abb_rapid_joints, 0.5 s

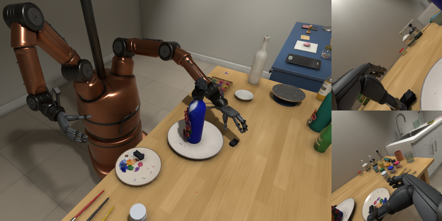R joints 70 4 3 141 101 58 -76, 332 -389 190, 71 64 -30, 61 -77 -18, 81, tips 13 -10 103, 18 89 104, 3 89 105, -11 90 102. L joints -5 74 -5 48 -68 -15 49, 788 28 81, 48 -26 -84, -79 29 -54, 81, tips 12 11 103, 18 -89 104, 3 -90 105, -10 -91 102. Torso joints 6. Camera 895 -713 739, -42 66 -63, 84 55 1
T_ROB_R: MoveAbsJ [70.1,3.5,3.1,141.3,100.7,57.7,-76.4], vmax, fine, tool0;
T_ROB_R: g_MoveTo 80.6;
T_ROB_R: Set_thumb [12.5,-10.3,103.3];
T_ROB_R: Set_index [17.8,89.0,104.3];
T_ROB_R: Set_middle [3.3,89.5,105.3];
T_ROB_R: Set_ring [-10.6,89.9,102.2];
T_ROB_L: MoveAbsJ [-4.6,74.5,-4.9,48.1,-67.6,-14.6,48.9], vmax, fine, tool0;
T_ROB_L: g_MoveTo 80.6;
T_ROB_L: Set_thumb [12.3,11.1,103.0];
T_ROB_L: Set_index [17.6,-89.3,104.2];
T_ROB_L: Set_middle [3.3,-89.8,105.0];
T_ROB_L: Set_ring [-10.2,-90.6,101.9];
Set_torso [6.0];

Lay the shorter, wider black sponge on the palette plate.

T_ROB_L: MoveAbsJ [-4.0,77.0,-4.6,45.3,-69.1,-14.6,50.1], vmax, fine, tool0;
T_ROB_L: g_MoveTo 59.2;
T_ROB_L: Set_thumb [12.4,-5.9,104.2];
T_ROB_L: Set_index [17.6,-75.1,105.3];
T_ROB_L: Set_middle [3.3,-75.0,105.0];
T_ROB_L: Set_ring [-10.2,-75.6,102.0];
